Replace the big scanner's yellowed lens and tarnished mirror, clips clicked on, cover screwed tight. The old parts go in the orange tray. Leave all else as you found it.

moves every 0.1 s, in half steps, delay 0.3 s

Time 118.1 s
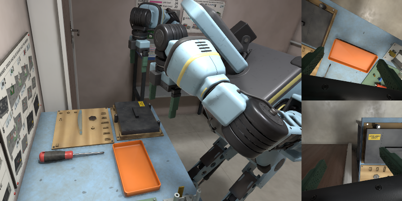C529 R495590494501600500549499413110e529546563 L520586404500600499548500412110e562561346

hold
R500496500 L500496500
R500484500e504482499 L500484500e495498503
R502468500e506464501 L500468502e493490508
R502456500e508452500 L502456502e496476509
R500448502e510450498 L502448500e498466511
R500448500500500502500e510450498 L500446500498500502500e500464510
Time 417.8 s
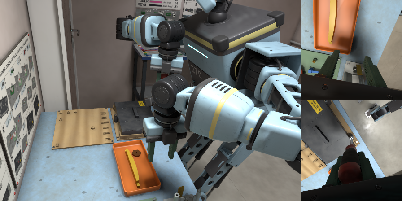C529 R523591440499600498599501490029e481550504 L520611373500600500596500527050e585558331

R496506503500624500500
R496506503500624498500
R498506502500624498500
R499506504500624500500e502476508
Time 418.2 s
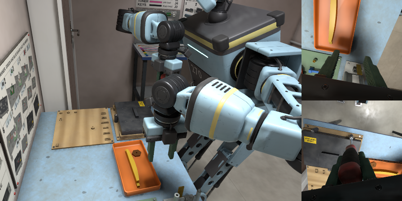C529 R522592440498600500557501418029e481542505 L520611373500600500596500527050e585557331

R501506504500622500500
R501504504500624500500
R500504502500624500500
R500504502500624498500e505474505
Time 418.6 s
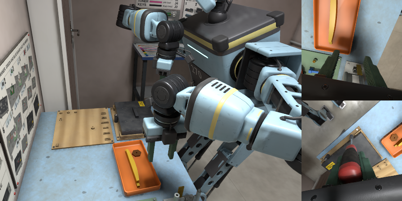C529 R522592441499600501471501404029e482538506 L520611373500600500596500527050e585558331

R502504502500622500500
R504504501500622500500
R504504501500624500500
R504504499500622500500e511466504
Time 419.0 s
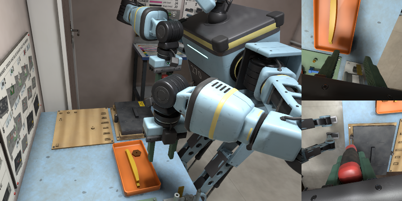C529 R522592441500600502407501463029e483533507 L520611373500600500596500527050e585558331

R504504499500622500500
R504504497500624500500
R504504497500624500500
R502504498500622498500
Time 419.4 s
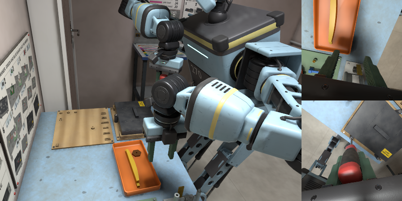C529 R523592442501600501413500549029e485527508 L520611373500600500596500527050e585558331

R502504498500622498500e521460502
R501502496500614498500
R502494498500574500500
R502486498500522500500
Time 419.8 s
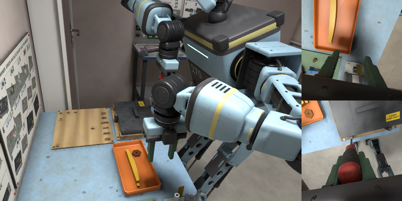C529 R524592441501600500484500599029e488520508 L520611373500600500596500527050e585557331

R500486500500456500500
R498494502500406500500
R497498505500384500500
R497500505500380502500
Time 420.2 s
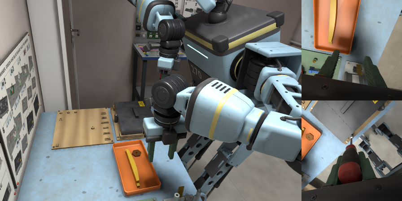C529 R524590441501600500521500598029e491514509 L520611373500600500596500527050e585558331

R496500503500378502500e485530499
R498500500500380500500
R496500501500382500500
R496502501500380502500
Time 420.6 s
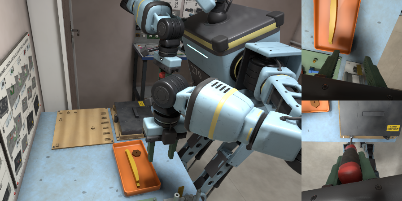C529 R523590442501600501440500580029e487522509 L520611373500600500596500527050e585558331

R496500501498380502500
R498500498500378500500e491526496
R498500498500378500500
R497500496500378500500
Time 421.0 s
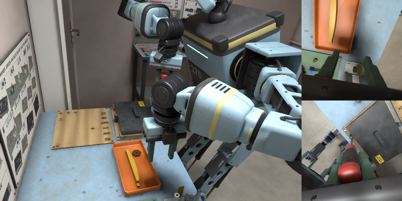C529 R523590442500600501400500504029e484529508 L520611373500600500596500527050e585558331

R498502498500380502500
R499500496500380502500
R502500498500380500500e497516496
R501500496500380500500
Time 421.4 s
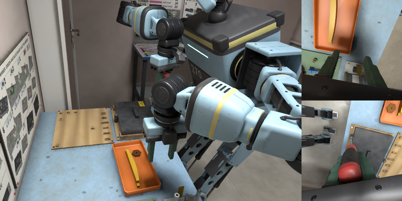C529 R522590441499600501435500424029e482535507 L520611373500600500596500527050e585557331

R500500498500380502500
R502500498500378502500
R502500498500380500500
R504502499502382500500
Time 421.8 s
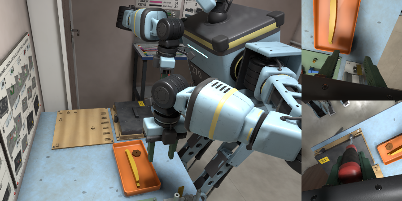C529 R522590440499600500518500402029e482540506 L520611373500600500596500527050e585558331

R504510499500382502500e499518496
R504518499500386502500e498520498
R502514500500428500500
R500506500502474500500
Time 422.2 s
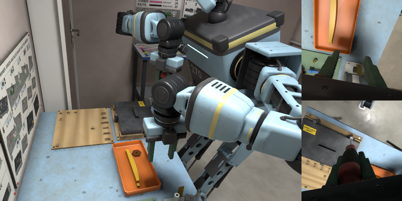C529 R523590440499600500588501452029e481545505 L520611373500600500596500527050e585557331

hold
hold
R498506502500550500500
R496506503500600500500
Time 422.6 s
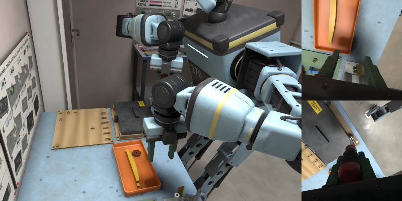C529 R523592440499600499600501493029e481547504 L520611373500600500596500527050e585557331

R496506503500620500500
R496506501502622500500
R496506503502622500500
R496506503500624500500e501478506
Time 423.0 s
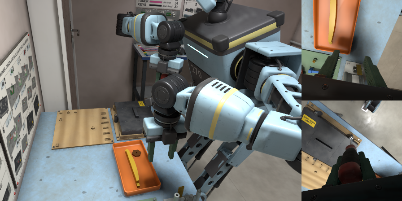C529 R523592440499600499587501450029e481546505 L520611373500600500596500527050e585557331

R497506505500624500500
R499506504500624500500
R499506504500624500500
R501506504500624500500
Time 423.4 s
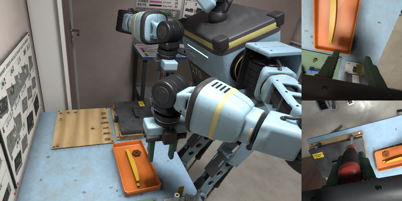C529 R522592440499600500516501401029e481543505 L520611373500600500596500527050e585557331

R501504504500624500500e503476505
R503504504500624500500
R502504502500624500500
R502504502500622500500
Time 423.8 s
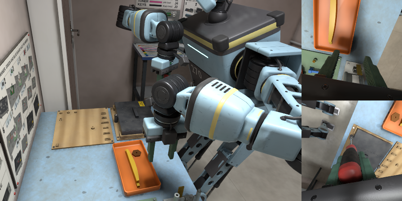C529 R522592441499600501433500426029e482539507 L520611373500600500596500527050e585557331

R502504502500624500500e509468504
R502504500500624500500
R504504499500624500500
R504504497500622500500
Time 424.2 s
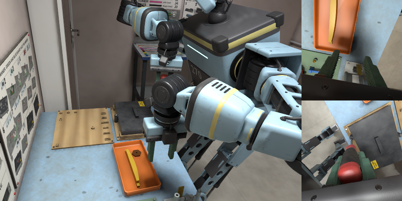C529 R523592442500600501400500507029e483534508 L520611373500600500596500527050e585558331

R504504497500622500500
R501504496500622500500
R501504496500624498500e518460500
R501502496500616498500
